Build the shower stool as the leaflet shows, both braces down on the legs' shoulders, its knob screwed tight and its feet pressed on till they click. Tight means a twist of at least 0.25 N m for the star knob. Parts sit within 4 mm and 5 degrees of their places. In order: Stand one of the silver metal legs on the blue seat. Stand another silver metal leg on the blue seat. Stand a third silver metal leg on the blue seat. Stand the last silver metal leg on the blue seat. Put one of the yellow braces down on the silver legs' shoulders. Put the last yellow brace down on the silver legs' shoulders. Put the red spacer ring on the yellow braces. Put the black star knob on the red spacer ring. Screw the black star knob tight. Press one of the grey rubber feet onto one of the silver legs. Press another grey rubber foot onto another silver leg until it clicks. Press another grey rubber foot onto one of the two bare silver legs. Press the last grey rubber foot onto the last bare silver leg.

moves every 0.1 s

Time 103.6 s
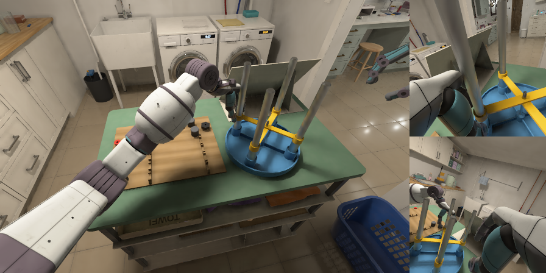C546 R622566358464592515453468582041t521527653i530588655m506589654e663558223 L533619397531594484449502414048t522476653i530408654m506408654e425613312 E506546

L460487518501499502500t500498500m500499501e476487505
L448490515502499503500t500492499i500505500m500502500
L438497506503499505500t499499500i500501500
L436505495504500507500t500498500i500501500
L435512489505499508500t500502500m500502500
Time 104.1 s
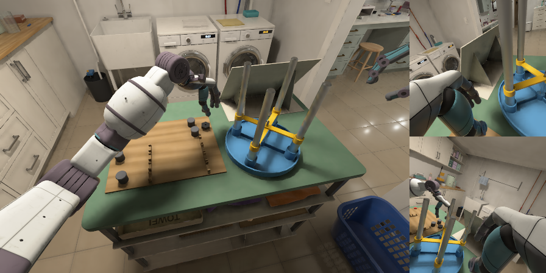C546 R622566358464592515453468582041t521527653i530588655m506589654e664558223 L503617402523597489450502414042t522472653i530410655m506410654e407609310 E506546

L435512488505499508500m500501500
L435512488504499509500
L435512489504499509500
L435513489504499509500
L435512489504499509500
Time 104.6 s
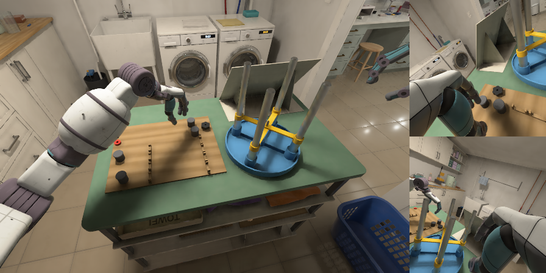C546 R622566358464592515453468582041t521527653i530588655m506589654e663558223 L469623397508600499451503413042t522473653i530410655m506411654e382609296 E506546

L436512488504499508500e454488469
L435512488504499508500
L435512488505499509500
L435512488505499509500
L435513489504499509500
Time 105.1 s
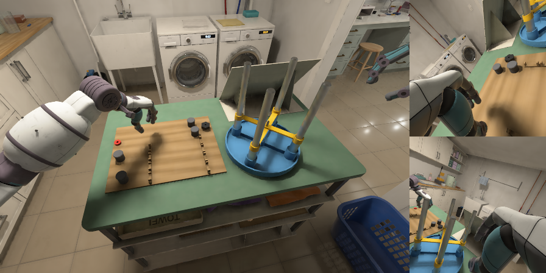C546 R622566358464592515453468582041t521527653i530588655m506589654e663558223 L435629392494599508453504412042t522473653i530410655m506411654e359603279 E506546

L435512489504499508500
L438512489505499508500
L441511489505499508500
L451510491503499507500
L463507494502499505500
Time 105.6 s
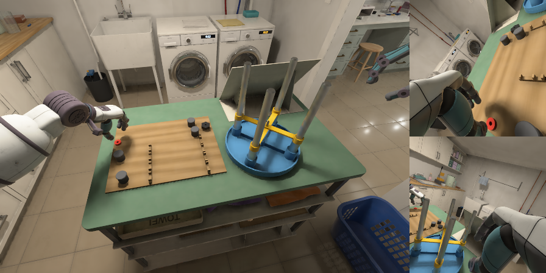C546 R622566358464592515453468582041t521527653i530588655m506589654e664558223 L405635388481597516454505412042t522473653i530410655m506411654e343592262 E506546

L480504497
hold
L500500500500500501500
hold
L500500500
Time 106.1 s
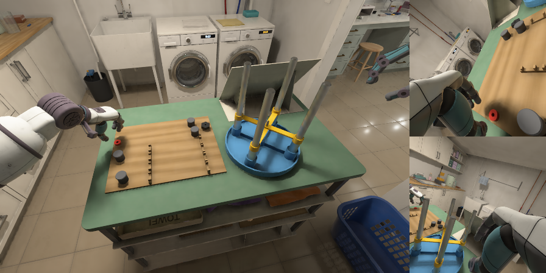C546 R622566358464592515453468582041t521527653i530588655m506589654e663558223 L401635388479596516454505412042t522473653i530410655m506411654e340590259 E506546

hold
Lt500505501i499495501m500505498
Lt500517502i497483502m501520484
Lt500526501i494469500m502532463
Lt500533498i493469498m502528452
Lt500524497i495482497m502513463
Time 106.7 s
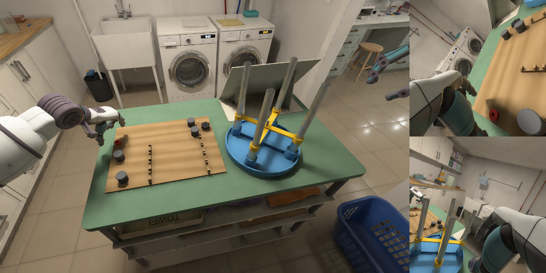C546 R622566358464592515453468582041t521527653i530588655m506589654e663558223 L401635388479596516454505412073t521505654i523376654m508445609e341590259 E506546

Lt500515497i497491497m501501479
Li499496499m500500490
Lm500500494
hold
L500501500t500493502i500509502
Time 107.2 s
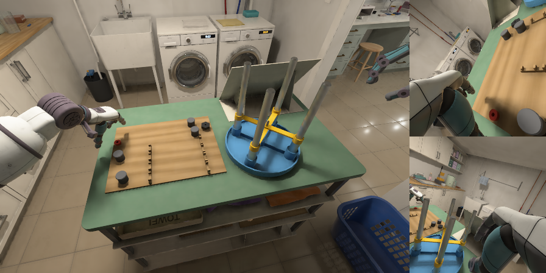C546 R622566358464592515453468582041t521527653i530588655m506589654e663558223 L401635388479596516454505412085t521514652i521371653m508445593e341590259 E506546

L500503500t500489502i500511502
L500506500t500487501i500509501
L500507500t500488500i500507500
L500507501t500490500i500508500
L500506501t500490500i500510500
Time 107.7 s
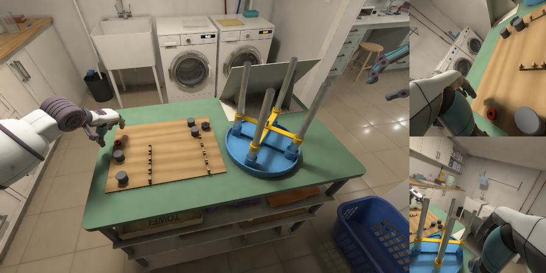C546 R622566358464592515453468582041t521527653i530588655m506589654e663558223 L401638388479596516454505411058t521495653i522388655m508445593e341591259 E506546

L500507500t500491499i500511499
L500507500t500490493i500511493
L500507500t501490486i501510487
L500506501t502490484i502509484
L500506501t502494487i503508488
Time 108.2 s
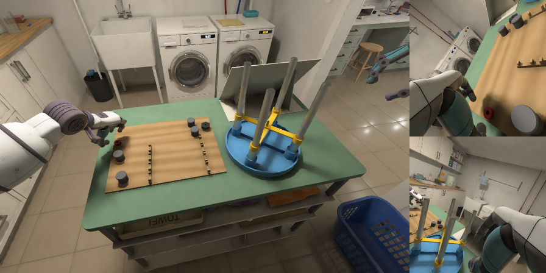C546 R622566358464592515453468582041t521527653i530588655m506589654e663558223 L401641388479596516454505412034t523479641i523405642m508445593e342592259 E506546

L500507500t501495493i501503494
L500508500500500499500t501495497i501503498
L501512500t500498499i500500501
L500515500t501493498i501506498m500500497
L500517500t500501499i500502499m500501500
